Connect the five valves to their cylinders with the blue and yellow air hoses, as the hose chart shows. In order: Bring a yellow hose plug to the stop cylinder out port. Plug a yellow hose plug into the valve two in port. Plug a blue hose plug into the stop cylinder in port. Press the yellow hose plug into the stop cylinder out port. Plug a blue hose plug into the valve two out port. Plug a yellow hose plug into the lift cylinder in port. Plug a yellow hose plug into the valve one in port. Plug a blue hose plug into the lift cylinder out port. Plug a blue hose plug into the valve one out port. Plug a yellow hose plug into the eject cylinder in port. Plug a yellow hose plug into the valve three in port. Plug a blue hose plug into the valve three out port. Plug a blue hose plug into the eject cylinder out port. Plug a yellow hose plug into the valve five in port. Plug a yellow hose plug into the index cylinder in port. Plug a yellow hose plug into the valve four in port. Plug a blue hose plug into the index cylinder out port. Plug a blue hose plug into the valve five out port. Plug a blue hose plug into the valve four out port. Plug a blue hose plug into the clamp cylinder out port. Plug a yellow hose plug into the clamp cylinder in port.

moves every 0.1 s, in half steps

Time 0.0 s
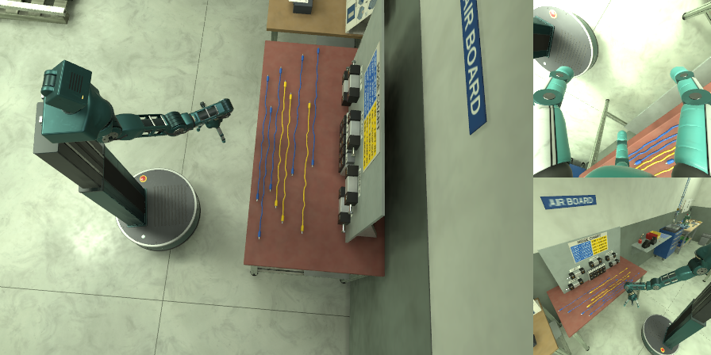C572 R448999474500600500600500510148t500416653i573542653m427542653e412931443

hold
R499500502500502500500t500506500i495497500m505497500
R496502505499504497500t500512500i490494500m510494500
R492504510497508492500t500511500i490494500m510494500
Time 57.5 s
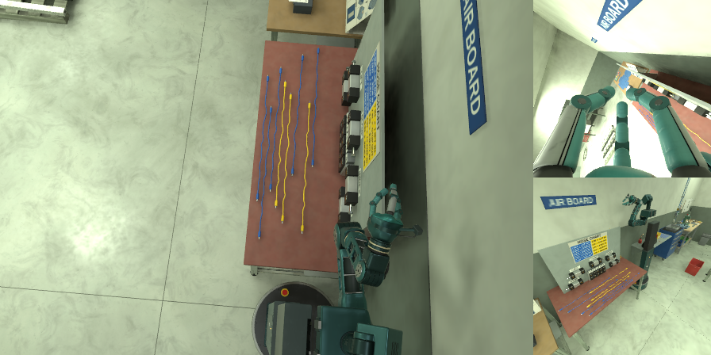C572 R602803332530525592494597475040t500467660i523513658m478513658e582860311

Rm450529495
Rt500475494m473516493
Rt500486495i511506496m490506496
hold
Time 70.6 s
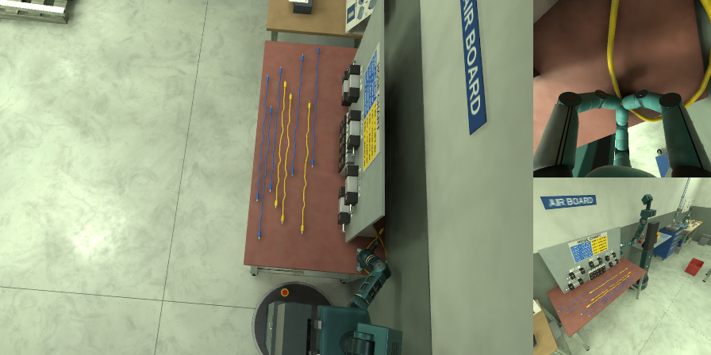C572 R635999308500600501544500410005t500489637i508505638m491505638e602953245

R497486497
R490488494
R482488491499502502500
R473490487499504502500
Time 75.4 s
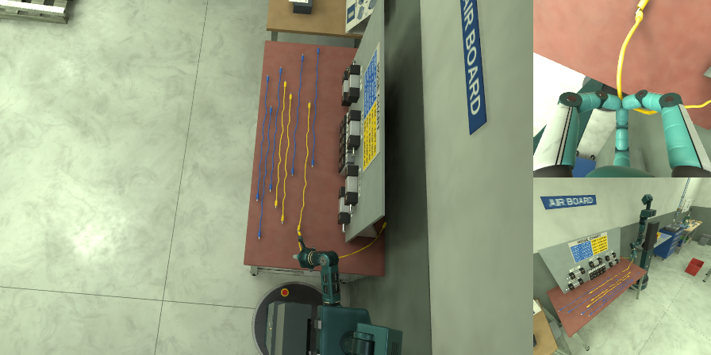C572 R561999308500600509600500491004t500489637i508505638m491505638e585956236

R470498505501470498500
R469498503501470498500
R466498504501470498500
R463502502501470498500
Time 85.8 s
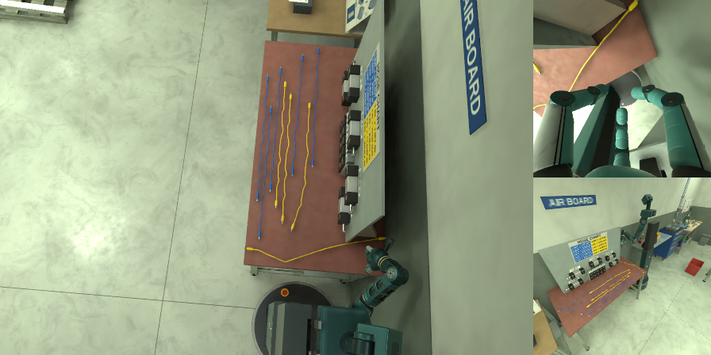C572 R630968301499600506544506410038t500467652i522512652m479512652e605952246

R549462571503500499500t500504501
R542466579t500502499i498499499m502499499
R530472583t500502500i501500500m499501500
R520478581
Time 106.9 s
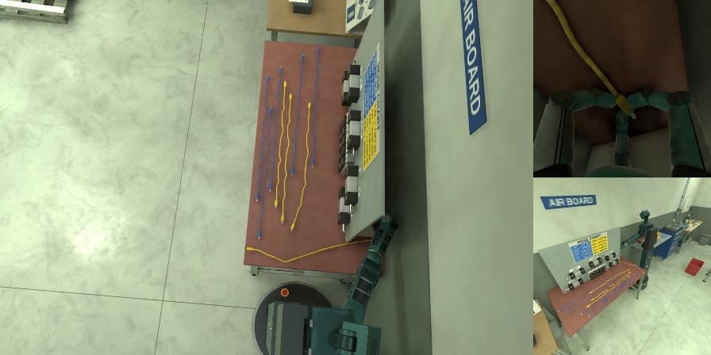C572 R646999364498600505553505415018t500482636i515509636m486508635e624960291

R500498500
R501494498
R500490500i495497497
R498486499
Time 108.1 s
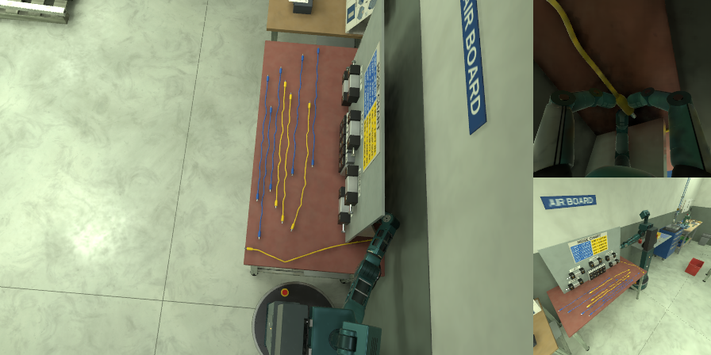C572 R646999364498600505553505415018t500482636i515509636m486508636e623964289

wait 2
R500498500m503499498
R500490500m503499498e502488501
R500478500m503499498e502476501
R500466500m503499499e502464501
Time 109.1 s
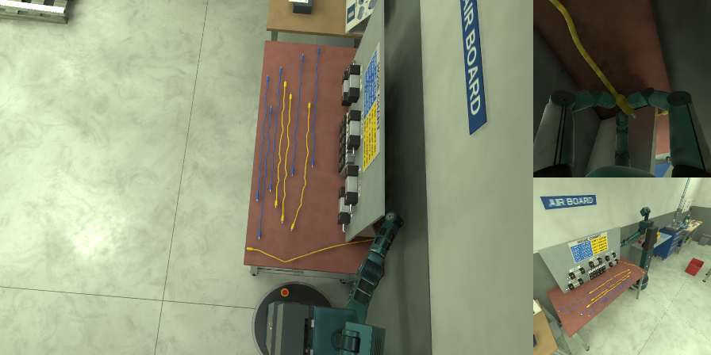C572 R646999364498600505553505415018t500482636i515509636m486508636e623953289

R500454500m503499498e500456500
R500456500m503499499e500456500
R500456500m503499499e500456500
R500456500m503500499e500456500
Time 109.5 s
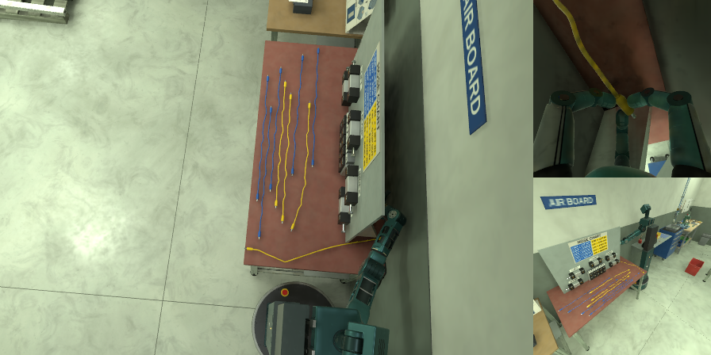C572 R646999364498600505553505415018t500482636i515509636m486508636e623944289

R500458500t500501500e500458500
R498462499e500458500
R498458499i495496497e500458500
R500454500i495496497m503499498e500456500
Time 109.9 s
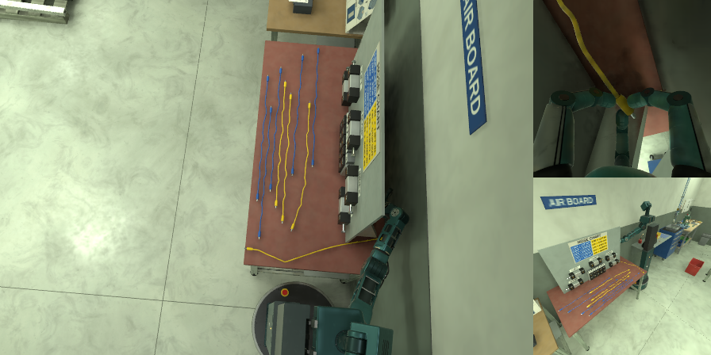C572 R646998364498600505553505415018t500482636i515509636m486508636e623935289

R501456498t500502499i495496497m503499499e500456500
R501454498i495496497m503500499e500456500
R500456500i495496497m503500499e500456500
R500458500i495496497m503499499e502456501
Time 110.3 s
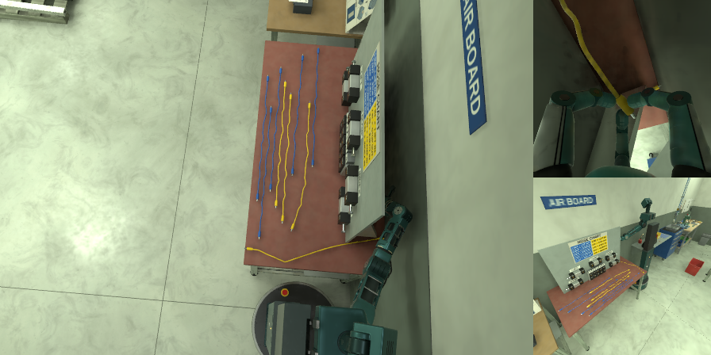C572 R646988364498600505553505415018t500482636i515509636m486508636e623925289

R500460500i495496497m503500499e500456500
R500462500m503500498e502456501
R500470500i495496496m503500498e502456501
R500482500i495496496m503500498
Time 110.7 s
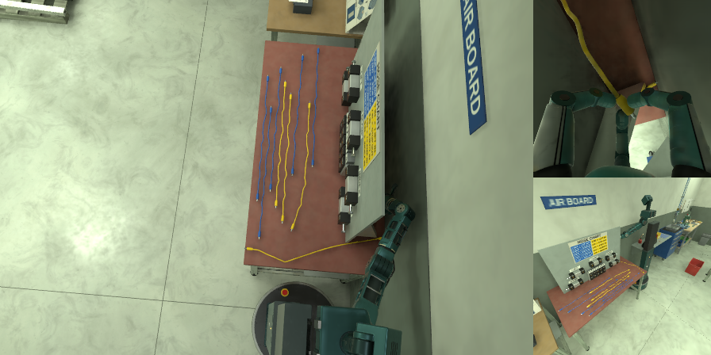C572 R646981364498600505553505415018t500482636i515509636m486508636e623916289

Ri495496497m503500499
Ri495496497m503500499
Ri495496497m503500499
Ri495496497m503500499
Ri495496497m503500499
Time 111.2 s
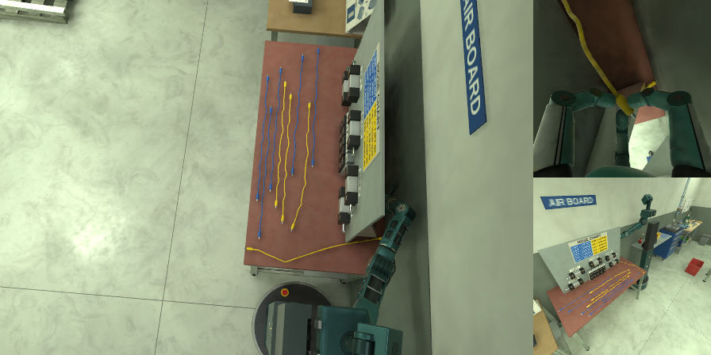C572 R646980364498600505553505415018t500482636i515509636m486508636e623915289

R501494498
R501486498501502498500m503500499
R502472494503504497500i495496496m503500499
R502454490504506495500i495496496m503500499
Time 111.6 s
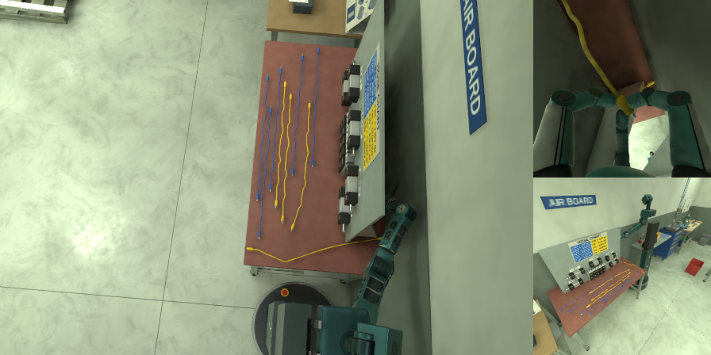C572 R646976363500600507551506414018t500482636i515508636m486508636e622918288

R503444482505508493500i495496496m503500499
R501448475504508495500
R499462463503508497500
R498476450501506498500
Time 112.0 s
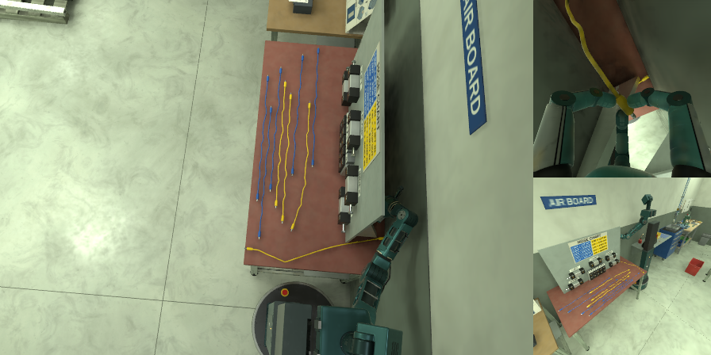C572 R646966357504599510546507412018t500482636i515508636m486508636e620926282

R497486437500504500500
R496490423499504502500i496496497m503500499
R494492416i496496497m503500499
R494496416i496496497m503500499
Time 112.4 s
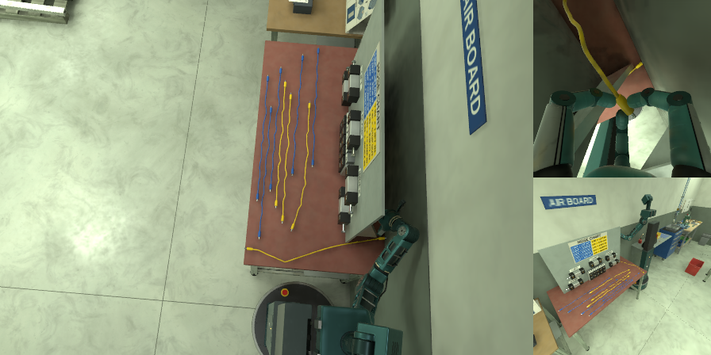C572 R646964341504599510544507411018t500482636i515508636m486508636e617936272

R495504419i496496497m503500499
R493514424497500501500i496496497m503500499
R491526430i496496497m503500499
R490536434497500503500i496496497m503500499
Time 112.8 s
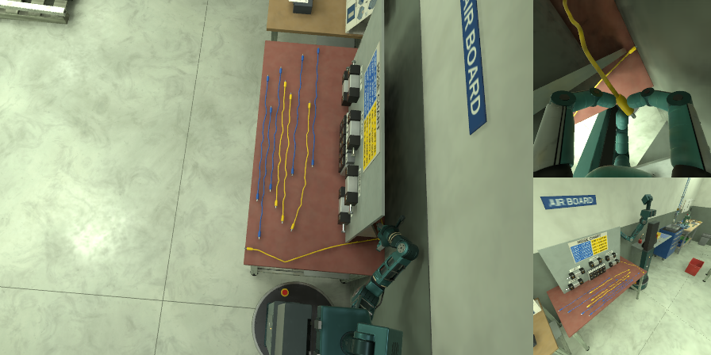C572 R644968325504600509544507411018t500482636i515508636m486508636e614944261

R486542437497500503500i496496497m503500499
R487544441497500503500i496496497m503500499
R484548447i496496497m503500499
R483552450497502501500i496496497m503500499
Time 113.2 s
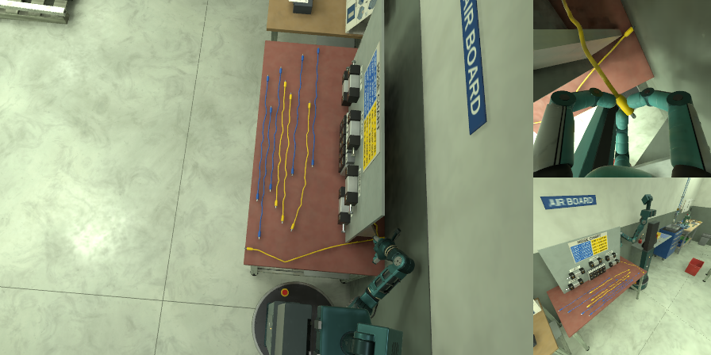C572 R641978313502600508544506410018t500482636i515508636m486508636e608950250

R475556454497502503500i496496497m503500499
R470560456i496496497m503500499
R463564458497502501500i496496497m503500499
R458562464497504501500i496496497m503500499
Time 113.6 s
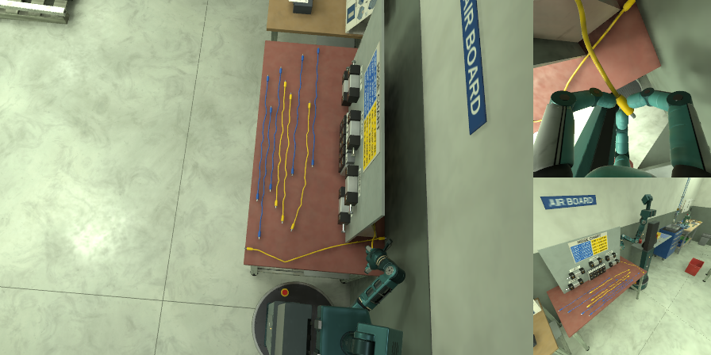C572 R634991303500600506542505410018t500482636i515508636m486508636e600954240

R453558471497504501500i496496497m503500499
R453554477497502501500i496496497m503500499
R452546485i496496497m503500499
R450536495497500501500i496496497m503500499
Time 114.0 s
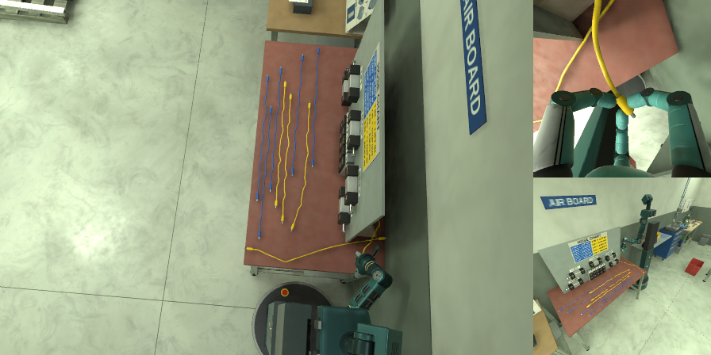C572 R626999299500600504541504409018t500482636i515508636m486508636e591956231

R443530503i496496497m503500499
R437526507497500501500i496496497m503500499
R431524507498498499500i496496497m503500499
R424522507498496499500i496496497m503500498
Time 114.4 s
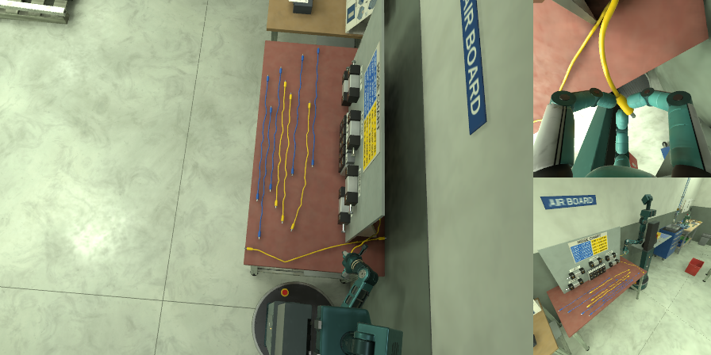C572 R611999300500600502542502409017t500483636i515508636m486508636e587957227

R422518508497496501500i496496497m503500498
R422510508i496496497m503500498
R422506506499496502500i496496497m503500499
R424502507501494503500i496496497m503501499
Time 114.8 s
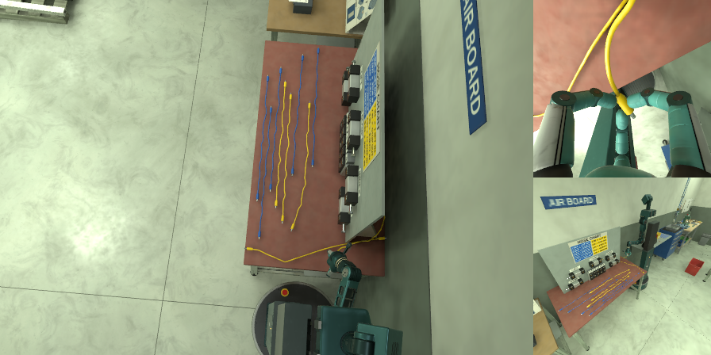C572 R594999302500600500544500410017t500483636i515508636m486508636e585957223

R427500510501492503500i496496497m503501499
R428498513501490503500i496496497m503501499
R427500516503488503500i496496497m503501499
R428500519503486503500i496496497m503501499
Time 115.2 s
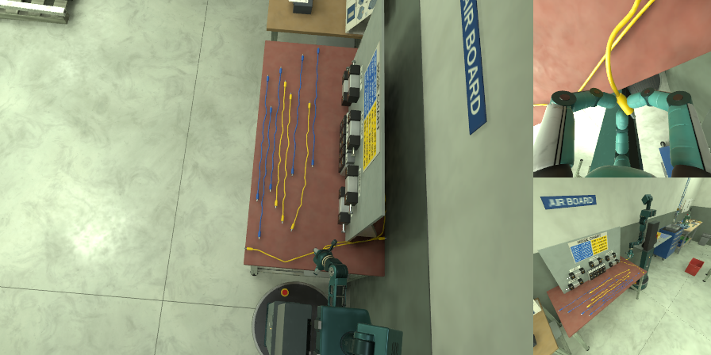C572 R579999305498600501551502414017t500483636i515508636m486508636e586957223

R428500519503486503500i496496497m503501499
R429500522504484506500i496496497m503501499
R428498523504484506500i496496497m503501499
R428498523503486503500i496496497m503501499
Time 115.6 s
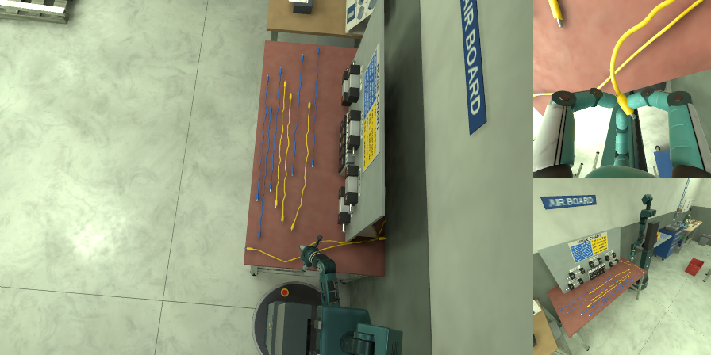C572 R563999309496600503560505420017t500483636i515508636m486508636e586957227

R430500526504486501500i496496497m503501499
R430502526503486503500i496496497m503501499
R430502526503488503500i496496497m503501499
R430504526501490503500i496496497m503501499
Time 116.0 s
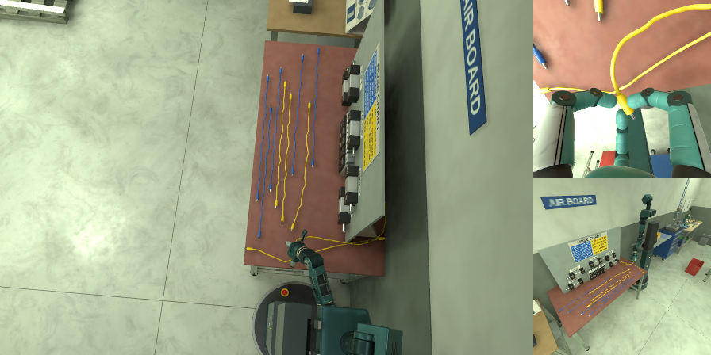C572 R550999314494600504566507425017t500483636i515508636m486508636e583956235

R431506529502490501500i496496497m503501499
R433508529502490501500i496496497m503501499
R434508530504490501500i496496497m503501499
R436510533504490501500i496496497m503501499
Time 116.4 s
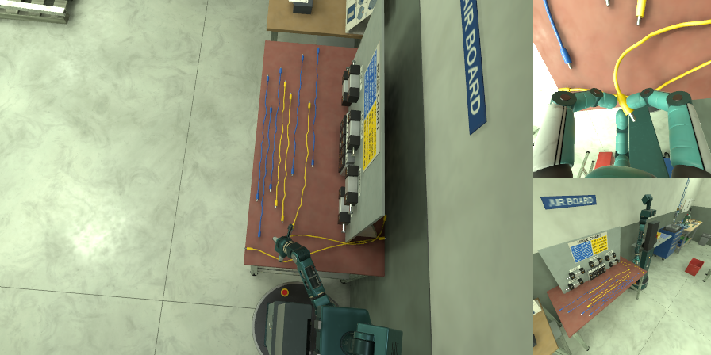C572 R534999321494600505572508431016t500483636i514508636m486508636e578954244

R436512531501490503500t500501499i496498498m503498498
R442512527501492503500
R510498495500502500500
Rt500501499i496498498m504498498
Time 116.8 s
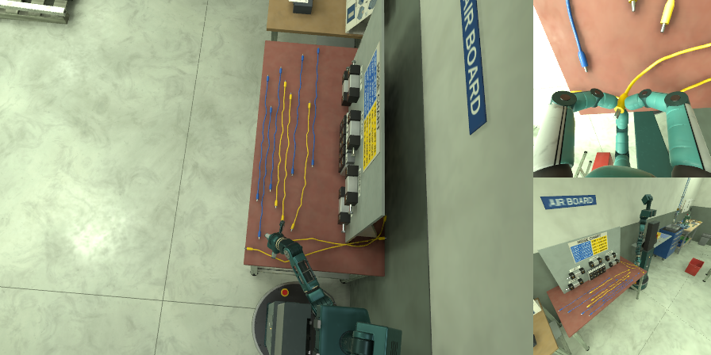C572 R529999324494600505574508433013t500484635i511507634m487507635e573952251

Rt500502499i498499499
Ri498499500
hold
hold
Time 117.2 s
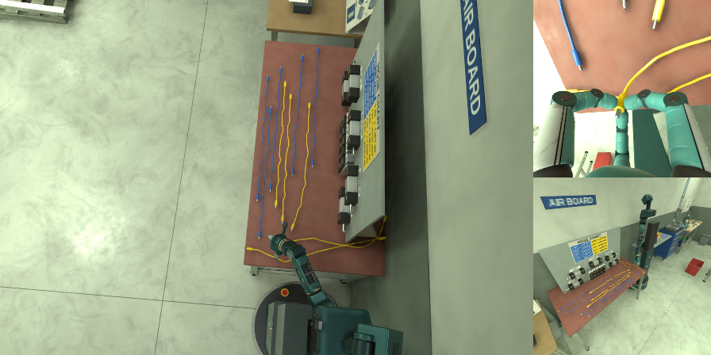C572 R530999323494600506573509433012t500484635i511506635m488507635e575953249

R500500500t500503499m503498499
hold
hold
R499502502i498498499m503498498
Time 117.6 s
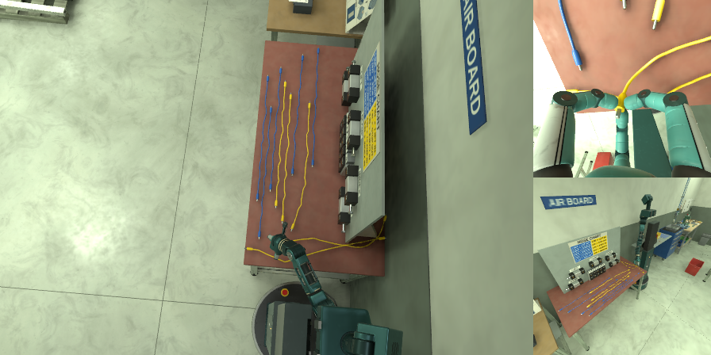C572 R530999323494600505573508433011t500485635i511506635m488507636e575953248

R497508507m503497498
R493514517499498502500t500502499
R489520522500498504500
R488524525500500504500
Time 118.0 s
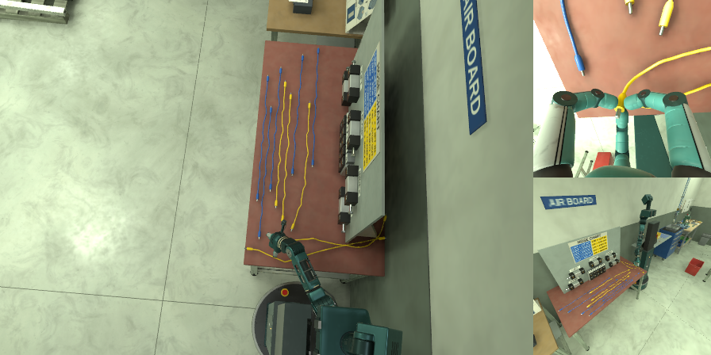C572 R528999326492600505574510433011t500485635i511506635m488507636e574952252

R487526527500500504500
R487528523499500504500
R486528518499500504500
R488526515
